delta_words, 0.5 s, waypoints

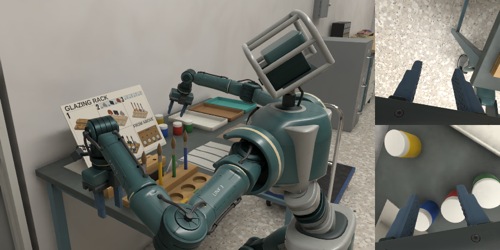R -64 512 1561, -33 92 19, 94 30 16, 54. L -198 479 700, 0 100 0, 59 0 81, 44. Base. Camera 614, 0 35 94, 100 1 0

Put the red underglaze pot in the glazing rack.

R right 9 down 3 near 11 tipnear 22 cw 23 tipleft 4 open 5 L right 0 B500500500
